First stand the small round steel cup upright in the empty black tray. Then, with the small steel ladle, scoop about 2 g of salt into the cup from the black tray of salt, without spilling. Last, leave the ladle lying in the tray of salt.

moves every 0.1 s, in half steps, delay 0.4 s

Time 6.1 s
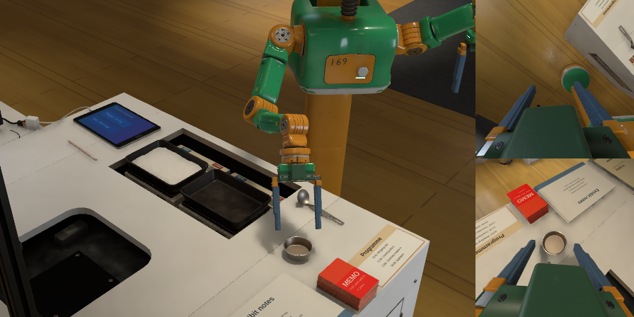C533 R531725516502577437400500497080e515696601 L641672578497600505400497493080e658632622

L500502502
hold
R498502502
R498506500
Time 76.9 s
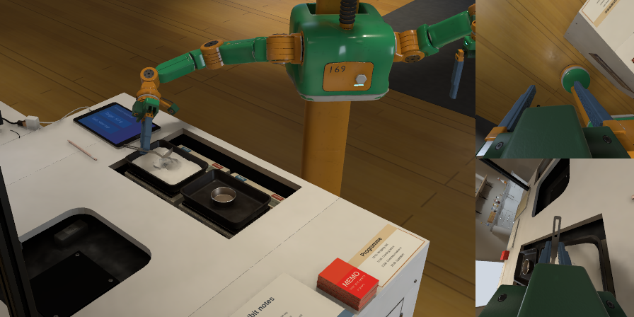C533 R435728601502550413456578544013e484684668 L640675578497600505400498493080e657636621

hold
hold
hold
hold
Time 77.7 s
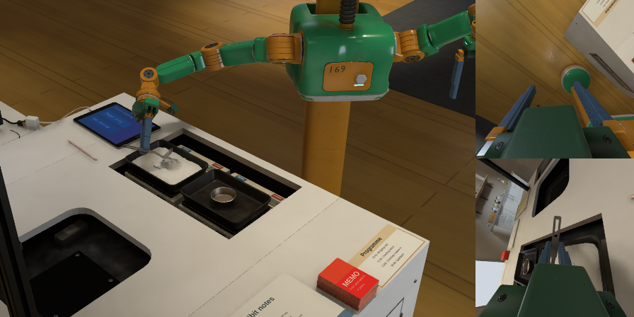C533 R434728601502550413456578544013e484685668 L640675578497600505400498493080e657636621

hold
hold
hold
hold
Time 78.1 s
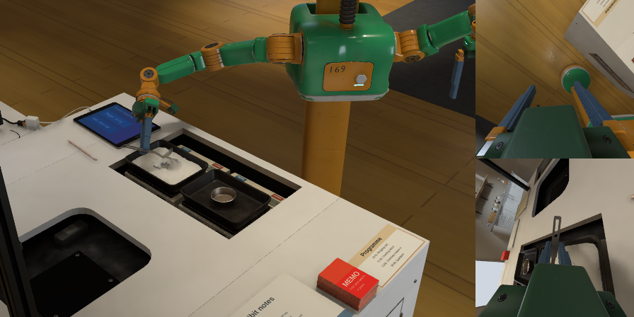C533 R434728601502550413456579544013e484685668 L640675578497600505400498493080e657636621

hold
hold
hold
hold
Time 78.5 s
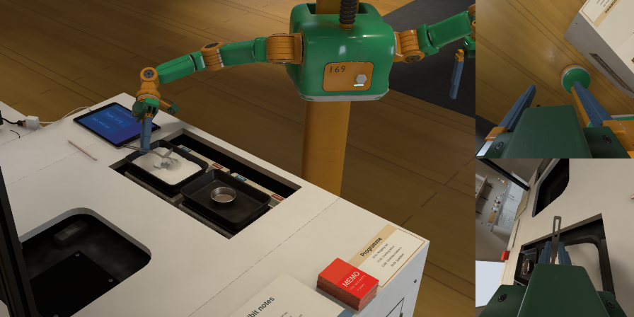C533 R435728601502550413456578544013e484685668 L640675578497600505400498493080e657636621

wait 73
R502498502502500502500
R502498502503500506500
R504496502505500509500
R504494500505500511500
R504492500506500515500
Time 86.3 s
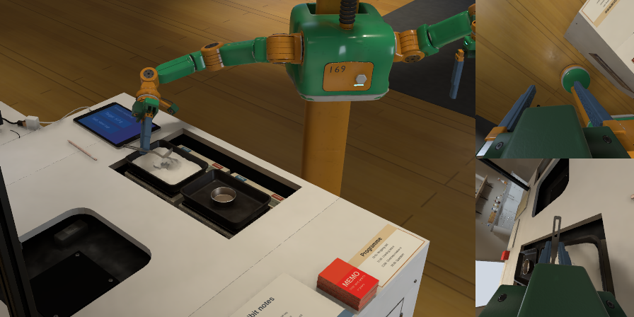C533 R434728601502550413456579544013e484685668 L640675578497600505400498493080e657636621

R506494499506500515500
R508494499507500513500
R510492499506498515500
R510494497506498515500
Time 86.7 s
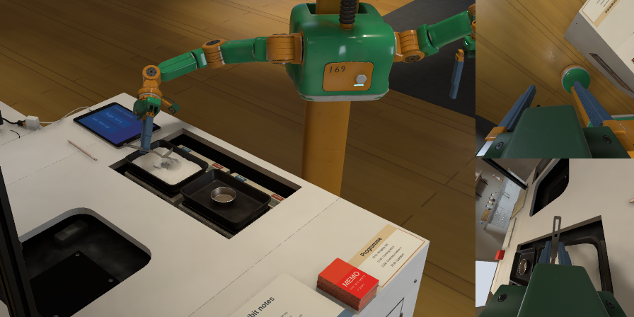C533 R435727601498553415452574547013e485684670 L640675578497600505400498493080e657636621

R510494497507500513500
R510494497507500513500
R513494493506500515500
R515492492506500517500
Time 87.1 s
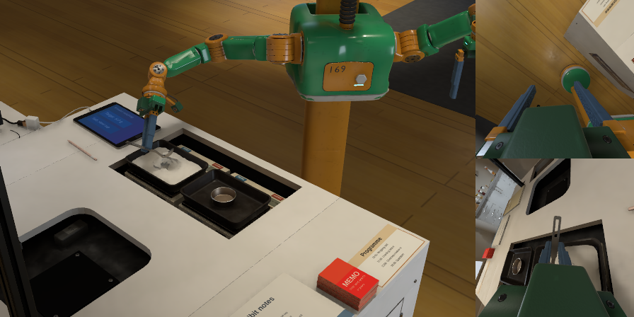C533 R436726601492557418444565551013e487681675 L640675578497600505400498493080e657636621

R517490490508498519500
R519490488508498519500
R520490486508500517500
R522490484508500515500
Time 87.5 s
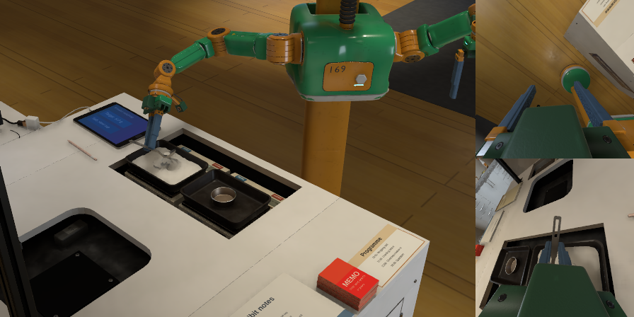C533 R438724600485561422437555555013e489677678 L640675578497600505400498493080e657636621

R522492482507500513500
R522494480503500510500
R524498480502498504500
R526500481
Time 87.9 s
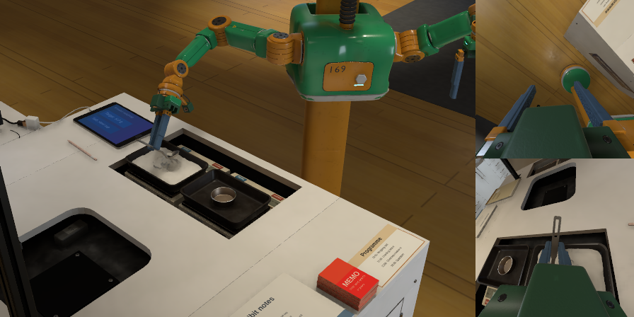C533 R441722597476563426430542558013e489668679 L640675578497600505400498493080e657636621

R526500481
R526502481
R528500479
R528496479
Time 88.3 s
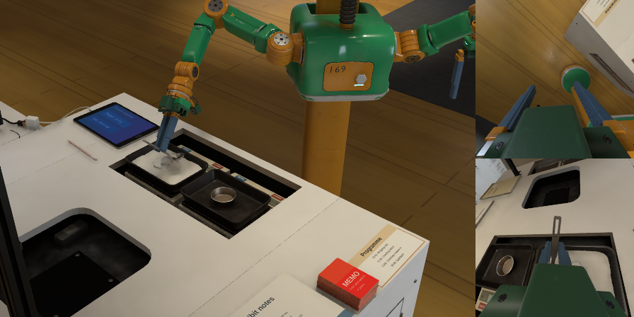C533 R446720593472564428427534559013e486652671 L640675578497600505400498493080e657636621

R528496479
R529496477
R529498477500500500500
R527498477
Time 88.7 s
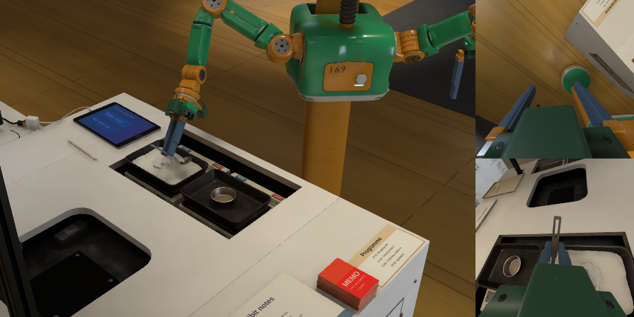C533 R451720588472564428427534559013e485641657 L640675578497600505400498493080e657636621

R527498477
R529498475
R529500475500498500500
R527500477
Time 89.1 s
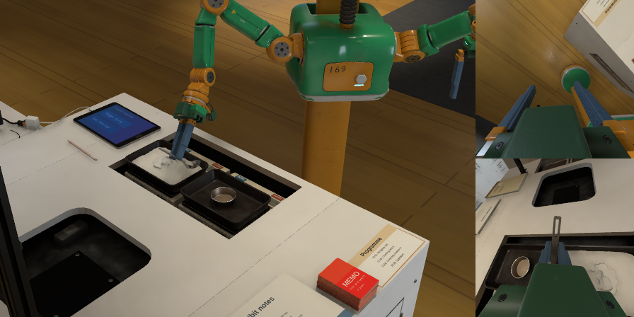C533 R457720583472564429427534560013e485638649 L640675578497600505400498493080e657636621

R529500477
R529502477500498498500e508496463
R527500477e510494463
R527498477e507496469
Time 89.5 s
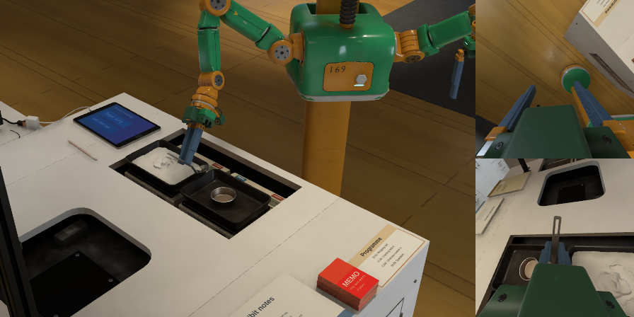C533 R463720577472565429427534560013e486636642 L640675578497600505400498493080e657636621

R524498478e509496469
R524500478498500496500e514496463
R526504479497500494500e514498463
R526508479497498492500e509504469
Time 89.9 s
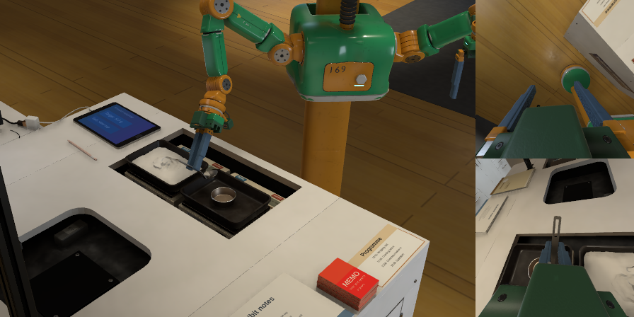C533 R469720571473565429427534559013e487635634 L641675578497600505400498493080e657636622

R526512479497498490500e503510476
R526512481497500488500e498514482
R522510484495500489500e498514486
R517508488497498492500
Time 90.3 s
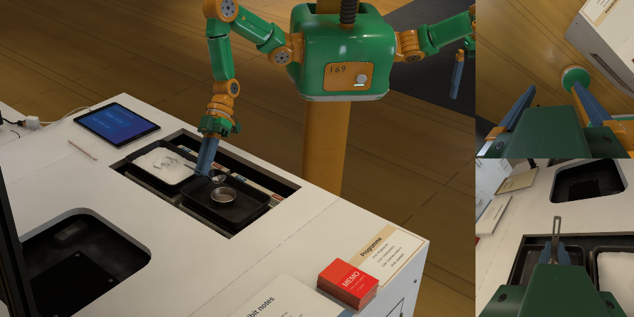C533 R475721566474565429428536559013e490635626 L641675578497600505400498493080e657636622

R511506491499498494500
R509502495498500496500
R504500498
R502500500
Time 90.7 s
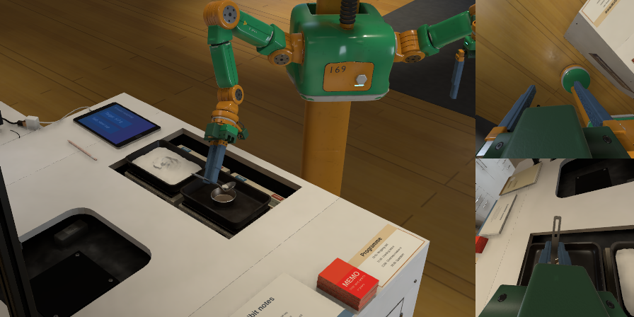C533 R480724561479565427431543558013e490637621 L641675578497600505400498493080e657636622

hold
hold
hold
hold
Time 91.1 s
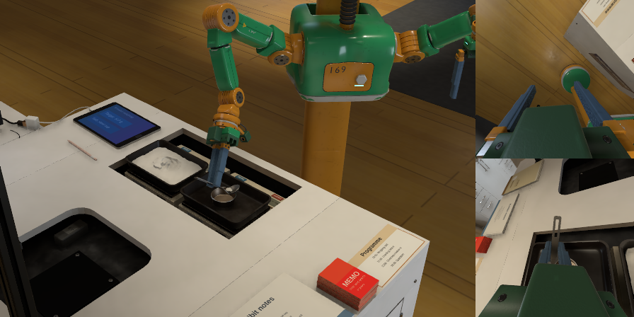C533 R482725559482565427432546558013e490638620 L641675578497600505400498493080e657636622

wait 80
R500500502498500496500
R498500504497500492500
R495500506495500489500
R496502504494500485500
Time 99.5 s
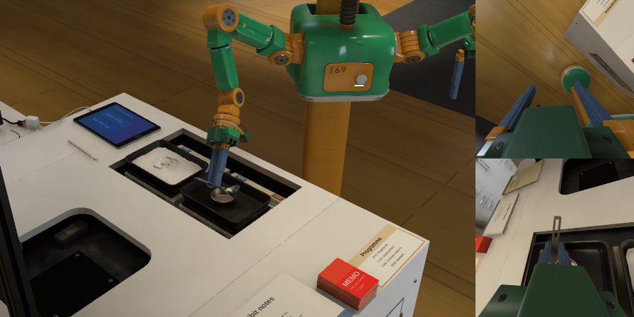C533 R482725559482565427432546558013e490639620 L641675578497600505400498493080e657636622

R494504503492500483500
R491506505492500481500
R491506505490500479500
R491504507490502479500
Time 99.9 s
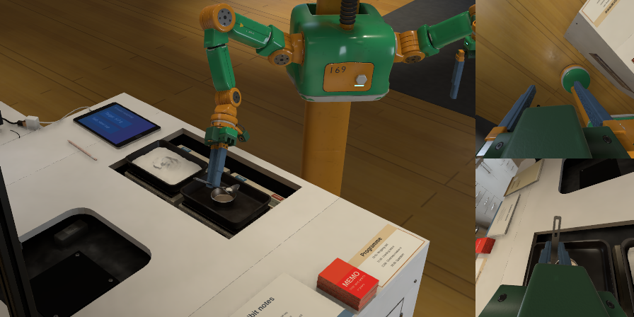C533 R481726560485565425435551557013e487640624 L641675578497600505400497493080e657636622

R491506507492502481500
R493508507492500481500
R493506505492500481500
R495506506494500483500
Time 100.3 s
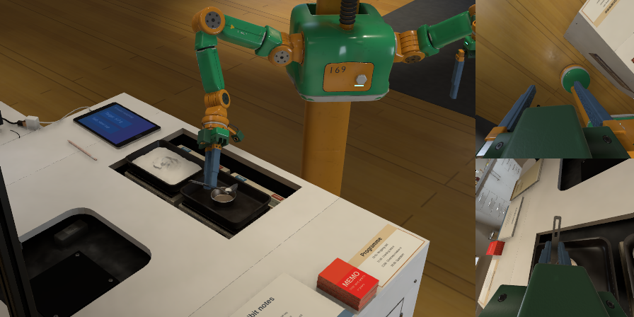C533 R480728560495561421443564553013e481647633 L641675578497600505400497493080e657636621

R497506506496500485500
R498504504495500487500
R496502502495502489500
R496502502493502487500
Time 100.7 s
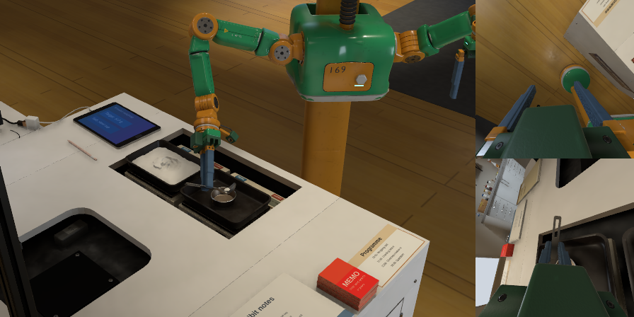C533 R479730561504556417454575548013e477653640 L640675578497600505400497493080e657636621

R498504504493500487500
R498504504495500489500
R498502502495500487500
R500502502495500487500
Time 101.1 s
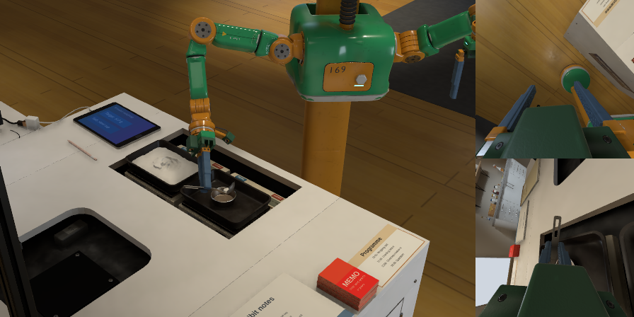C533 R478731561509552415463581546013e477656641 L640675578497600505400497493080e657636621

R498500502495500489500
R498500502495500487500
R500500502495500487500
R500500504493500489500
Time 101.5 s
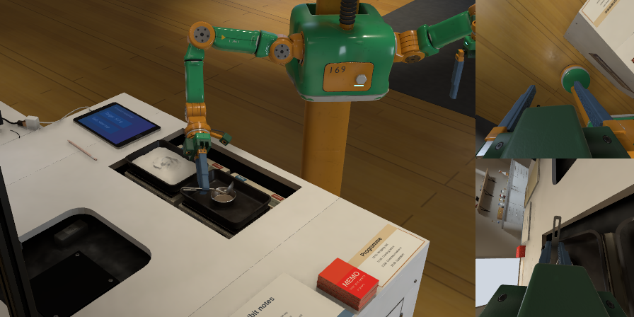C533 R478733561515547413471586542013e476659640 L640675578497600505400498493080e657636621

R498502504493500487500
R498502504495500487500
R498500502495502487500
R500498502495502489500
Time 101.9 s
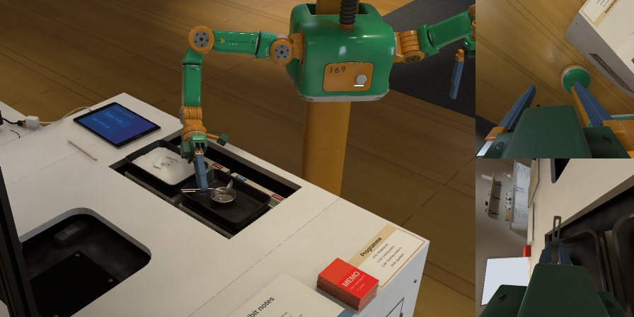C533 R477733561519543412479590539013e476662639 L640675578497600505400498493080e657636621

R500498502495500489500
R500498502497500492500
R500498502497500494500
hold
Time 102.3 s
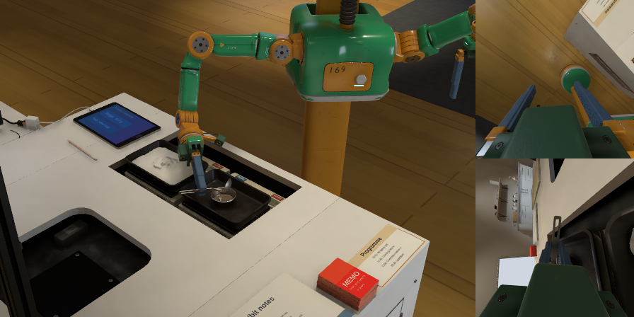C533 R477734561523537410489593535013e475665639 L640675578497600505400498493080e657636621

hold
hold
R500496502500498500500
R500494504502494502500
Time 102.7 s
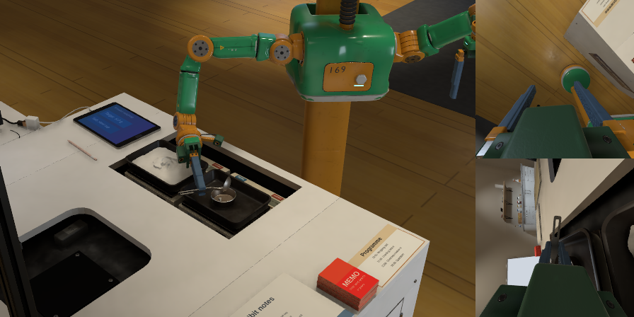C533 R477734561525533409495594532013e475667638 L640675578497600505400498493080e657636621

R501490506503492506500
R501488508503490510500
R499486512505486513500
R497484514506482515500
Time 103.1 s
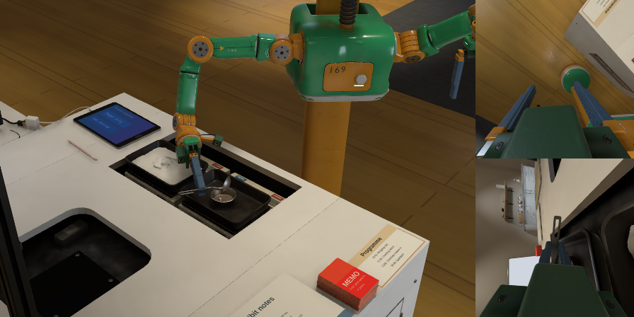C533 R477734561526532409495595532013e475667638 L640675578497600505400498493080e657636621

R495486513506480515500
R497490514506482515500
R496494516506482515500
R494494515508480515500
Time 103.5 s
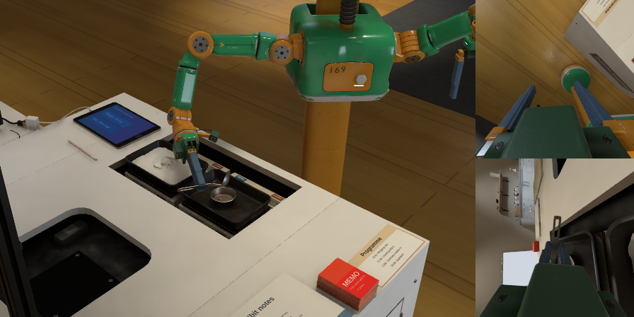C533 R476731563531537413486593534013e475663639 L640675578497600505400498493080e657636621

R494496517508480515500
R494496517506480517500
R494496519506480517500
R494498521508482517500
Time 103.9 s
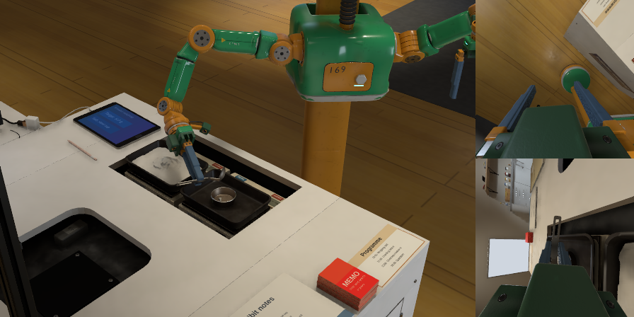C533 R474729566538546420470588536013e476660638 L640675578497600505400498493080e657636621

R494498521508480517500
R492498521508480517500
R492498521508480515500
R492498521506480515500
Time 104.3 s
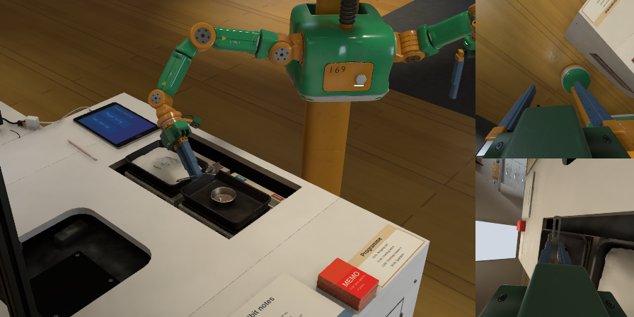C533 R472728569544556430453581535013e476658637 L640675578497600505400498493080e657636621

R491498523506480517500
R491496523508478517500
R492498521508478517500
R490500521508480517500
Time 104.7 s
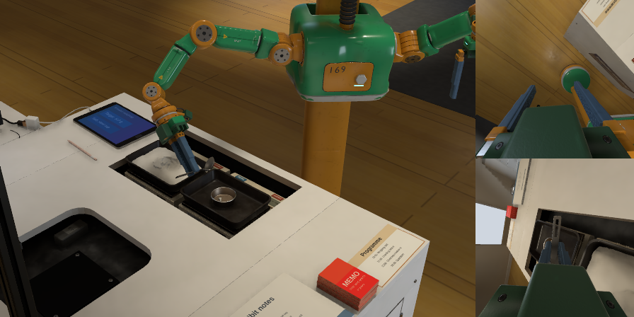C533 R470727574546566441438572532013e477656636 L640675578497600505400498493080e657636621

R490500521508480517500
R489500523508480517500
R489502523508480517500
R490502521508480517500
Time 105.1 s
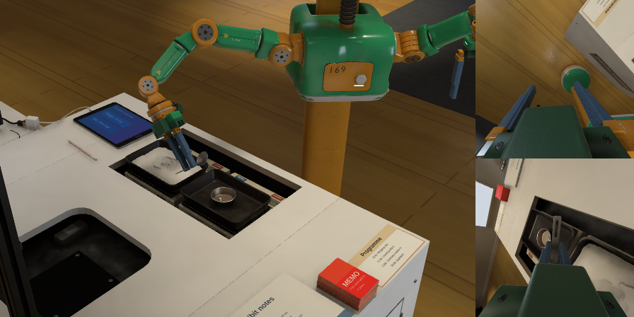C533 R467727578546575452425562525013e478654634 L640675578497600505400498493080e657636621

R488502521508480517500
R488504521508478517500
R487504523508476519500
R487502523510476519500
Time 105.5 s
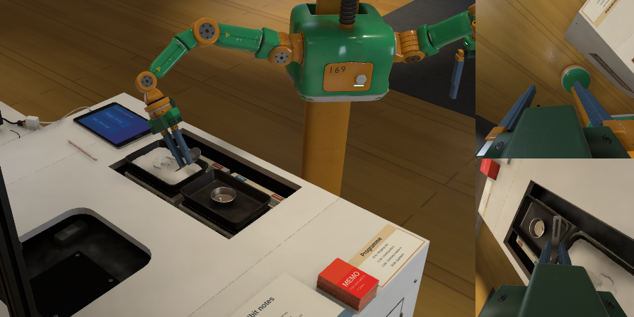C533 R464727582542583464415550516013e479652632 L640675578497600505400498493080e657636621

R487504525510476521500
R485506527510476521500
R485504527510476521500
R485504527510474521500
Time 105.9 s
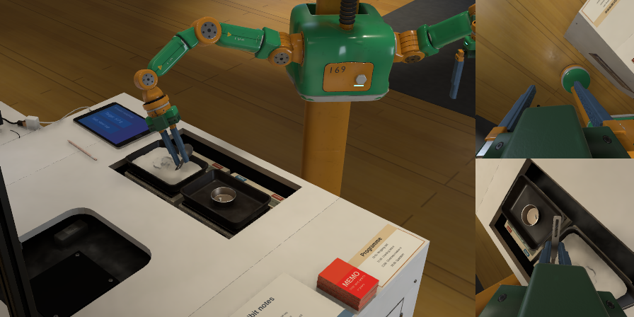C533 R461727586535591477407537503013e480651630 L640675578497600505400498493080e657636622

R485504527510476519500
R485504525510478519500
R484504522508478519500
R486506521508478517500
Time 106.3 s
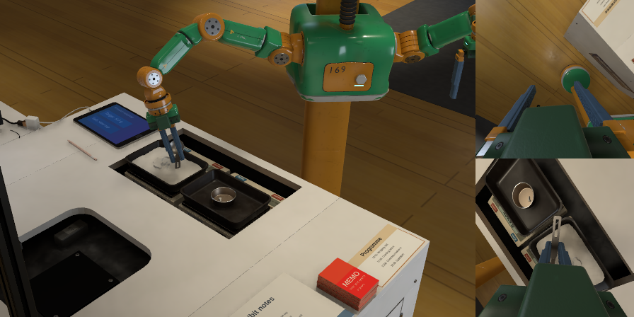C533 R457728590523597489403522487013e482647628 L640675578497600505400498493080e657636622

R486506519508482515500
R488506517507484513500
R490508515505488511500
R493510513503490508500
